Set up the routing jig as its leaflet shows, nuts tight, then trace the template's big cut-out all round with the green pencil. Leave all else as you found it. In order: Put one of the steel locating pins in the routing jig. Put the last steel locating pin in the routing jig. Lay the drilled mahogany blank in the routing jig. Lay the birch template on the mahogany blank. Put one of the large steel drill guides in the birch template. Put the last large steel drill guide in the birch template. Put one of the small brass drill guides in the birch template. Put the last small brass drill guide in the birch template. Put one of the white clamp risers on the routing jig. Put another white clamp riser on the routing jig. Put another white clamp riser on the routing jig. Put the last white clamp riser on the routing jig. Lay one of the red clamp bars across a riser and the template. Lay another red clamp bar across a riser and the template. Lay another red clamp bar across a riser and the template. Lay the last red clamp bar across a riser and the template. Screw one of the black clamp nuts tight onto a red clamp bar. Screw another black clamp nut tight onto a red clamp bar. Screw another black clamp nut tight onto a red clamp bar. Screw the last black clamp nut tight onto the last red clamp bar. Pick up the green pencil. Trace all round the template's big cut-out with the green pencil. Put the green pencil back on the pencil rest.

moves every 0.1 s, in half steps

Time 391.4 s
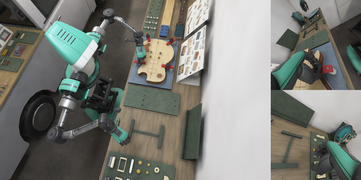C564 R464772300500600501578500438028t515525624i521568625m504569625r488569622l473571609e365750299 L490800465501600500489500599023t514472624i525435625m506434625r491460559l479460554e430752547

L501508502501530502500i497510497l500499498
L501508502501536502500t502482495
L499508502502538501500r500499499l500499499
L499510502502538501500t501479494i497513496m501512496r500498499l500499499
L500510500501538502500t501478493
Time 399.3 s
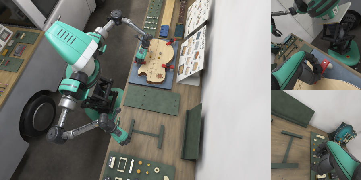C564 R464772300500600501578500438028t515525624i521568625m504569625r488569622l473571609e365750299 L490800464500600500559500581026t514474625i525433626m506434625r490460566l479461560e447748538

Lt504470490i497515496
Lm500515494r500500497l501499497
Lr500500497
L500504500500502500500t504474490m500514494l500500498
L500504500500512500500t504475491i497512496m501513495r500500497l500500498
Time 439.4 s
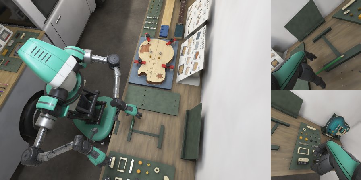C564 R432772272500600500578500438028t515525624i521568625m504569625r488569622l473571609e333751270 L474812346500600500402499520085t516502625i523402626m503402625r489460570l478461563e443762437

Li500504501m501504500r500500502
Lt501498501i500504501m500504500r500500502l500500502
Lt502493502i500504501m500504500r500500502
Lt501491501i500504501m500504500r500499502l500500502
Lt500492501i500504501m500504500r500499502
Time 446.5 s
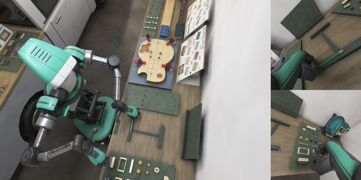C564 R432772272500600500578500438028t515525624i521568625m504569625r488569622l473571609e334751270 L474822346499600500402499519000t520464625i521444623m505464568r488427621l476435605e442766437

Li500507498
Li500506498m500498498
Li499506498l500499501
Li499505498l500499501
Lm500498498l500498501
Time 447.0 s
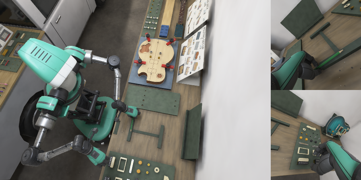C564 R432772272500600500578500438028t515525624i521568625m504569625r488569622l473571609e334751270 L474822347500600500402499519000t520463625i520451621m505461565r487427622l476433607e442766437

Li500504498l500498501
Lm500499499l500498501
Ll500498501
Ll500498501
Ll500497501
Ll499495501
L501490498500496500500l499495501
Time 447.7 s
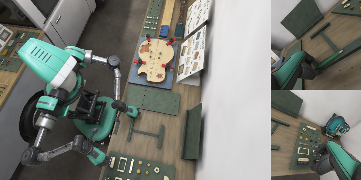C564 R432772272500600500578500438028t515525624i521568625m504569625r488569622l473571609e334751270 L474822347499600500402499519000t520463626i521452621m505460564r487427622l476427609e442766437

L501478498500492500500l499495501
L499470496500492500500l499496501
L500468494500492500500l499496500
L500472494496494499500l499495500
L499478496492496500500l499495500
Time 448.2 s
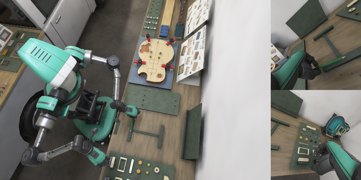C564 R432772271500600501578500438028t515525624i521568625m504569625r488569622l473571609e334751270 L474815345500600499401500513000t520463626i521452621m505460564r488427622l474420610e442764435

L499480498483498501500l500496500
L497484497474500503500l500496500e505504535
L499488498474500505500l500495499
L499490498476500504500l499495499
L499494498485500502500
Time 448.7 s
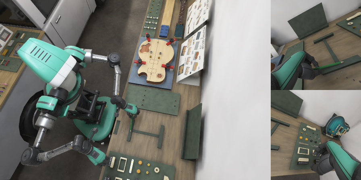C564 R432772272500600500578500438028t515525624i521568625m504569625r488569622l473571609e333751270 L473811343497597477401500512000t520463626i521452621m505460564r488427622l473412609e443765442

hold
hold
L499500502i500501500r500501500
Lr499508501l497505501
Lr500516495l498516503
Lr500516495l498516503
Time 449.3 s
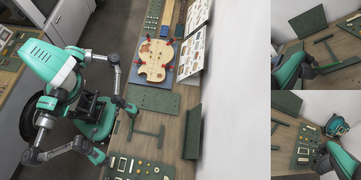C564 R432772272500600500578500438028t515525624i521568625m504569625r488569622l473571609e333751270 L473811343497597476401500512000t520463625i521451622m505460564r487434622l470417610e443766443

Lr501515494l499516501
Lr502514493l502515500
Lr502513492l503515499
Lr502513491l505514498
Lr501512490l505513496
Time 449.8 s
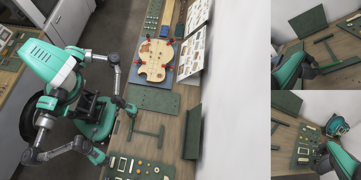C564 R432772272500600500578500438028t515525624i521568625m504569625r488569622l473571609e333751270 L473811343497597477401500512000t520463625i521451622m505460564r489457609l473442611e443766443

Lr501510490l505512496
Lr501506492l504510496
Lr500503494l503507496
Lr500502495
Lr500501495l502503497
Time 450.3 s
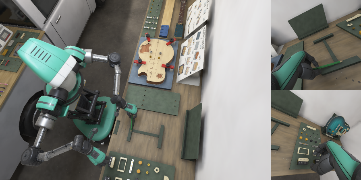C564 R432772272500600500578500438028t515525624i521568625m504569625r488569622l473571609e333751270 L473811343497597477401500512000t520463625i521451622m505460564r490468597l478457605e443766443

Lr500501495l502503497
Ll502503497
Lr500500497l502503497
Lr501500497l502503497
Lr501499497l502502497
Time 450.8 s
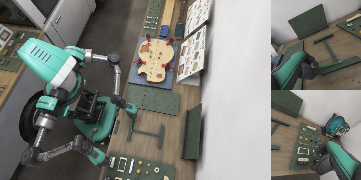C564 R432772272500600500578500438028t515525624i521568625m504569625r488569622l473571609e333751270 L473811343497597477401500512000t520463625i521451622m505460563r491468591l479461601e443766443

Lm500500501r501499498l502502497
Lr501499500l502502497
Lm500500502r500500502l502502496
Lr499501503
L500494500m500501501l502501496
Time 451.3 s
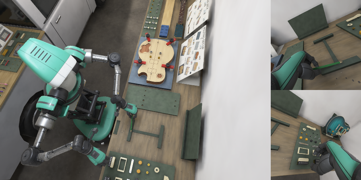C564 R432772272500600500578500438028t515525624i521568625m504569625r488569622l473571609e333751270 L473811343497597477401500512000t520463625i521451622m505459564r492467592l480464597e443766443

L500470500m500502500r498502501l502501496
L498446499r500501499l502502496
L496436507m500501499r500500498l502502495
L491434518502502499500m500499499l503502495e505466512
L484434535507504496500m500498499l503501495e505460524
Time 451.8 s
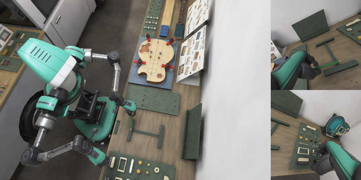C564 R432772271500600501578500438028t515525624i521568625m504569625r488569622l473571609e333751270 L472798345498597477401500512000t520463625i521451622m505461563r491469591l480466591e444760445

L475432549510506495500m500497499l503501495
L469432566512508493500m500497500r500499501l503501495
L465432577515510492500m500498501l503501495
L471436585517512490500m500500503l503501495
L482444591519512491500m500503504l502501495e491464568
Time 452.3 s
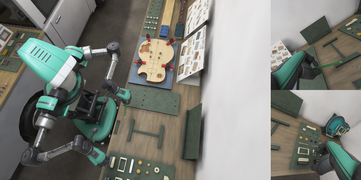C564 R432772272500600501578500438028t515525624i521568625m504569625r488569622l473571609e333751270 L465779364504599488402507521000t520463625i521451622m506457563r491468592l481467584e444751458

L493454596520514489500m500504503l502500495e485468575
L501464598522514490500m499504501l501500496e480476577
L511478599522514490500m499504500l501500495e473486578
L517486601522514488500t501495498m499503499r501501499l501500495
L521492602522514488500t503493497i499503499m500501499l501500495
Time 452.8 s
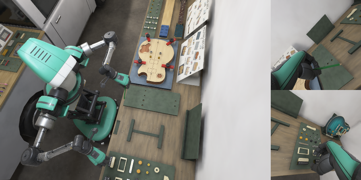C564 R432772272500600501578500438028t515525624i521568625m504569625r488569622l473571609e333750270 L466771391515599506407512535000t518464626i521451622m505462564r491468592l481468578e438745480

L525494601522514488500t504490496i499504499m500498499l501500495
L527494601522514488500t505488495i499505498m501496499l501500494
L528494604522514488500t506487495i500502499m501495501r500499500
L528494604522514488500t506487496i500501499m501496503r499499500l502501497
L528494604522514488500
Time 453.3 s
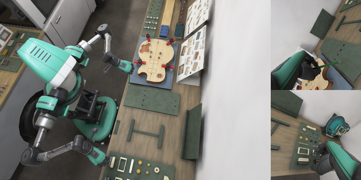C564 R432772272500600501578500438028t515525624i521568625m504569625r488569622l473571609e333750270 L474769420529593523414514550000t521459623i520451622m506456562r491468591l481468574e422748502

L528492604522514488500
L526492603522514488500
L526494603520514487500
L526494603520514487500
L525496601520514487500
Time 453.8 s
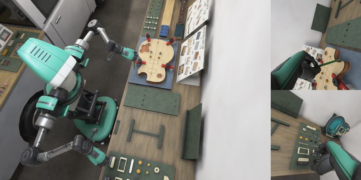C564 R432772272500600501578500438028t515525624i521568625m504569625r488569622l473571609e333750270 L482767449543583536424512563000t522457623i520449623m507455562r490468591l481468574e400750517

L524498598518514487500
L524504598515512490500t496510503i500506497m498505500l501499504e427508523
L523510594513508491500t494514504i500509496m496506499l501498506e437510515
L520514581510506493500t493517504i500512495m496506498l501497506e452508509
L518514568507506496500t495511501m497505499r500500501l501498504
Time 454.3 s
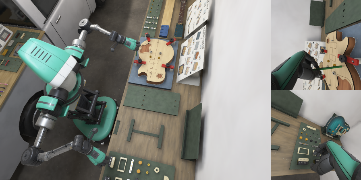C564 R432772272500600500578500438028t515525624i521568625m504569625r488569622l473571609e333751270 L489768474555572542431509572000t517470627i521457619m503461561r490468592l481467580e382752522

L516516561505504497500t499500499i500504498m500504502r501501501l502500500
L514518560505502497500t504487496i500496502m503501506l502502495
L516520561t505486497i503489505m504497507l502503492
L516522559t508480495i502488505m504495505l502504491
L513522556501502498500t508479494i500489504m503493503r500500498l501503492
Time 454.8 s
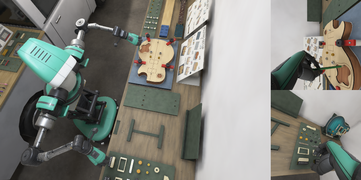C564 R432772272500600501578500438028t515525624i521568625m504569625r488569622l473571609e333751270 L493773490557570543433508574000t518465625i522452622m506462564r491468593l482468577e375751523

L510518546t508479493i499493501m501493502r499499498l500502493
L505512526t506484494i497502498m498495502l499500497
L502504509t504491497i497511495m497500502r500500501l499498502
Lt502500500i498515494m497505502l500496507
hold
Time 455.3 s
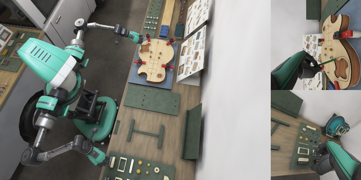C564 R432772272500600500578500438028t515525624i521568625m504569625r488569622l473571609e333751270 L495776498558569543434508575000t521454623i520447623m506455563r491468592l479468575e373751523

hold
L500498500502498501500
L498502501509500507500t497505501i501503500m501503500l505502496
L497504503516500511500i501505499m501504499r499500498l506503494
L497506503519500512500t498502500i500503499m502505499l506503493
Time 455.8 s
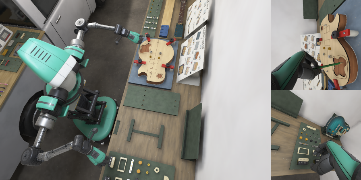C564 R432772272500600500578500438028t515525624i521568625m504569625r488569622l473571609e333751270 L494777498555569548434501575000t520463625i521452622m506460563r491468592l481468576e375751523

L496504501518500511500t499499499i499503498m501503500r499500498l505502494
L494506500512500508500t500495498i499503498m500501501l503501497
L494506500505500504500t501491497m499497503r500500501l500499502
L493508502t502487496m498495503r501500502l498496506
L493508502t502485495m497493503r501500503l498496506
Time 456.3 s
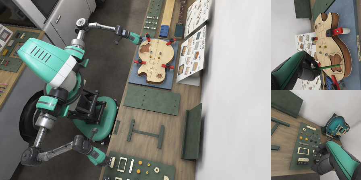C564 R432772272500600500578500438028t515525624i521568625m504569625r488569622l473571609e333751270 L492779499551567554434490574000t519463625i520452621m506460563r490468592l482469575e376751523

L496504501t502486496i500502499m497494503r502500503l498495506
Lt501495499i500502499m498497503
Lt501501501i500503499m500502504r501500499l501499500
Lt501506502i500505498m503505501r499501496l503503494
L499498502t501507502i499507497m503506498r498501495l505504492
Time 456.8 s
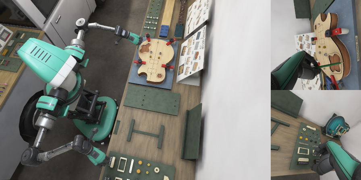C564 R432772272500600500578500438028t515525624i521568625m504569625r488569622l473571609e333751270 L492779499551567554434490574000t520461625i521451622m504457565r492468593l479465580e376751523

L500490500t501507502i499508496m504506498r498501495l505503492
L500480500t501503500i499507496m504506497r498500496l506503493
L502480501496500499500t501496499i500504498r499500498
L505486504493500496500
L512494508488500492500
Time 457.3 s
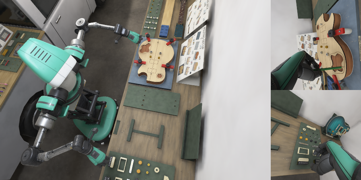C564 R432772272500600500578500438028t515525624i521568625m504569625r488569622l473571609e333751270 L493775499552568552434493575000t520468626i520457620m510464561r489469588l485470571e376751523

L516500511484500489500t500487497i501493503m496494503r502499506l497497508e494508500
L516502511484500489500t500482494i502489504l497497509e494510500
L514502508486500492500t500478492m496494503r502499506l497496509
L509500507t500490497i500501500m497494504r500500501l498495507
L501500502497500497500t501498500i499506498m497496504r500500498l499496502
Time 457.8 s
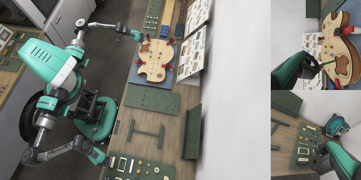C564 R432772272500600500578500438028t515525624i521568625m504569625r488569622l473571609e334751270 L497776501557570544434507575000t519455622i522444624m505457564r491467595l480466582e375752523

Lt502506502i498508497m498500504r499501496l501499497
Lt501505502m500504502r499501494l503503492
Lt501505501i499507497m503506498r498502493l504504491
L500502500t501504501i500509496m503507498r499503494l504503491
L496510499t502501500i500511495m504506497r500502497l505503492
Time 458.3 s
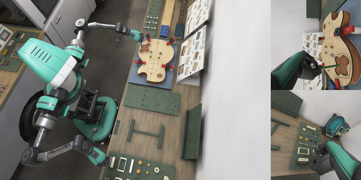C564 R432772272500600500578500438028t515525624i521568625m504569625r488569622l473571609e334751270 L496776501557570543434508574000t519465626i521452622m505460563r489469588l482467574e374752523

L490518499t503497499i499510495m504506498r502501502l505502495
L489520501t503491497m503503500r502499506l504502500
L493516502t503485495i499504498m499499503r502496508l501500505
L496512501t502480492i501500499m496495504r500496507l498497509
L496512501t499497500i501496502m496494503r499499500l497496505
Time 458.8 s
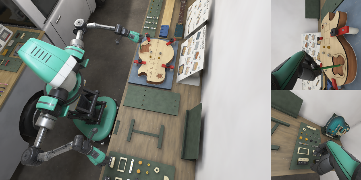C564 R432772272500600500578500438028t515525624i521568625m504569625r488569622l473571609e334751270 L494780502558569543434508574000t521464625i520455620m507462562r492467595l484469576e372752523

L494516498i501498501m496493503r499501497l497495502
L502496501m497494503l498496500
Lm498496504l499498498
L502494501i500503499m500501504r500501499l501501496
Li500504498m503505501r500502498l503504494
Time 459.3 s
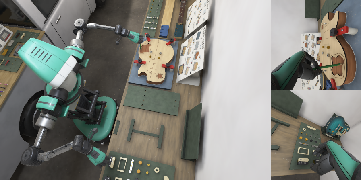C564 R432772272500600500578500438028t515525624i521568625m504569625r488569622l473571609e334751270 L494781502557570543434508574000t520463625i521451622m503455565r491467593l479464578e372752523

Li500506497m503507498l505504497
Lt500497499i500507496m504506498r500502498l505504498
L498502499t500493497i499507496m504506497r500500499l506503498
L496512499t501490496i499506496m503505498r500499500l505502500
L494520498t501487495i498505497m500503500r500497502l502500502
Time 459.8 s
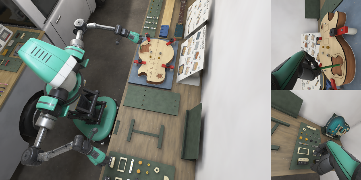C564 R432772272500600500578500438028t515525624i521568625m504569625r488569622l473571609e334751270 L494782501557570543434508574000t519464625i521455620m509464561r491469590l485470574e371752523

L493522496t501494499i499500500m496498503r500498502l498497505
L494526492t501498500i500499501m496494503r500499501l496496503
L504492501t501500500i501499501m496493503r500501500l498497500
L505480506t500499500m499496502
Lm500499501l500500498
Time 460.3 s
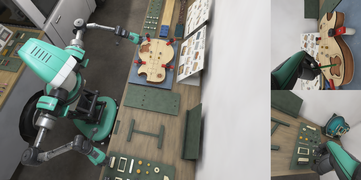C564 R432772272500600500578500438028t515525624i521568625m504569625r488569622l473571609e334751270 L494783501557570543434508574000t520462625i520453621m504458564r491468592l482467578e371751523

Lm502502501l501501497
Lm503503500l501502497
Lm503504500l501502497
L499510498m502504499l500501499
L494528492t501495498i500502499m500502499l500500501
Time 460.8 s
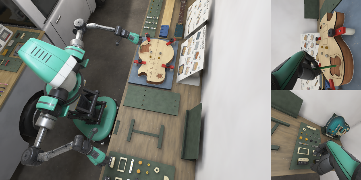C564 R432772272500600500578500438028t515525624i521568625m504569625r488569622l473571609e334751270 L494784501557570543434508574000t519464625i521452622m508462564r491468592l482469574e371751523

L493538490t501493498i500503499m497500499l500499503
L492534491t502493498i500502499m496497500l500498504
L494530492t501498500i500501500m497496501l500498502
L496526491t500499500m500498501l500499500
L496522493t499500500i500501500
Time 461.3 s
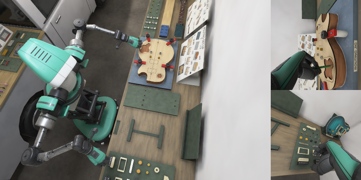C564 R432772272500600500578500438028t515525624i521568625m504569625r488569622l473571609e334751270 L492793498557570543434508574000t520462625i521452622m504459563r491468592l482467578e370751523

Lt500499500
hold
Lm501500501l501501499
L500500500m501501501l501501498
Li499502498m501501502l501501498
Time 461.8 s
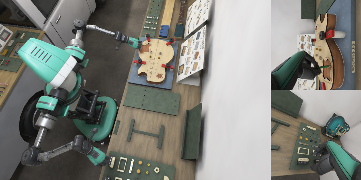C564 R432772272500600500578500438028t515525624i521568625m504569625r488569622l473571609e334751270 L492794498557570543434508574000t520463625i521452622m506460564r491468592l482467577e370751523

Li499503497m500501502r500502493l501502492
Lm499500502l501503491
Li500505497m498499501r500501494l501503491
Li500502499r500500495l500500495
Li501500501m499499499l499497499
